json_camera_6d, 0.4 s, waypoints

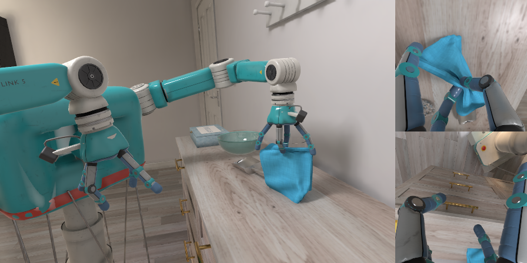R -147 114 492, 23 94 24, 40 -32 86, 64, tips 0 -39 123, 95 0 110, 0 39 123, -90 0 114. L 241 50 732, 9 97 21, -55 22 -80, 0, tips 0 6 120, 76 0 121, 0 -7 120, -75 0 121. Camera 1215, -9 -98 -20
{"right": {"position": [-0.147, 0.114, 0.492], "rotation": [-0.889, 0.099, 0.447, 0.397, -0.319, 0.861], "gripper": 0.064, "thumb": [0.000, -0.039, 0.123], "index": [0.095, 0.000, 0.110], "middle": [0.000, 0.039, 0.123], "ring": [-0.090, 0.000, 0.114]}, "left": {"position": [0.241, 0.050, 0.732], "rotation": [0.829, 0.048, -0.557, -0.553, 0.224, -0.803], "gripper": 0.000, "thumb": [0.000, 0.006, 0.120], "index": [0.076, 0.000, 0.121], "middle": [0.000, -0.007, 0.120], "ring": [-0.075, 0.000, 0.121]}}

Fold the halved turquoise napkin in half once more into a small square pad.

{"right": {"position": [-0.147, 0.114, 0.492], "rotation": [-0.889, 0.099, 0.447, 0.397, -0.319, 0.861], "gripper": 0.065, "thumb": [0.000, -0.039, 0.123], "index": [0.097, 0.000, 0.108], "middle": [0.000, 0.040, 0.123], "ring": [-0.094, 0.000, 0.110]}, "left": {"position": [0.209, 0.082, 0.676], "rotation": [0.874, 0.022, -0.485, -0.478, 0.220, -0.850], "gripper": 0.000, "thumb": [0.000, -0.001, 0.116], "index": [0.075, 0.000, 0.122], "middle": [0.000, 0.007, 0.111], "ring": [-0.075, 0.000, 0.122]}}
